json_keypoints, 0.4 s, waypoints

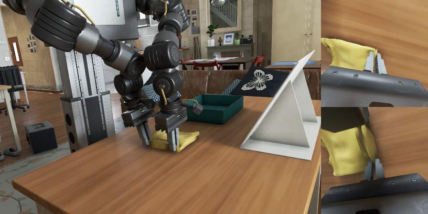R 395 -47 21, 16 12 -98, 19 -98 -9, 8. L 500 -23 20, -7 8 -99, 18 -98 -9, 8. Base. Camera 1032 -541 338, -72 65 -24, 68 73 -8
{"right": {"points": [375.7, -61.4, 138.2, 391.9, -33.2, 21.8, 397.1, -60.3, 19.3]}, "left": {"points": [508.1, -32.2, 139.2, 502.2, -36.2, 18.6, 497.2, -9.1, 21.1]}, "base": [0.0, 0.0, 0.000]}

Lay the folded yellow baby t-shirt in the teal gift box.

{"right": {"points": [364.3, -5.1, 286.8, 381.6, 12.2, 168.6, 387.4, -12.6, 168.5]}, "left": {"points": [498.3, 26.0, 286.4, 494.5, 12.7, 166.6, 488.8, 37.2, 166.6]}, "base": [0.1, 0.0, 0.000]}
